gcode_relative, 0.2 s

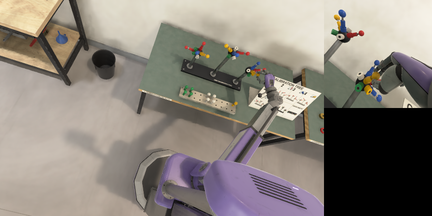R 862 -224 999, 66 32 -68, 64 22 73, 17, tips 14 31 122, 23 64 123, 5 62 122, -8 28 64, -17 31 56. Base. Camera -45 424 1960, 38 -7 -92, 31 -93 20

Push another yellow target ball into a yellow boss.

G91 G1 X0.0 Y0.0 Z0.0 A0.0 B0.0 C0.0 S20.5
M100 (thumb) -0.1 -10.6 2.9
M100 (index) 0.0 8.1 1.8
M100 (middle) -0.1 6.4 2.1
M100 (ring) 0.4 0.0 1.0
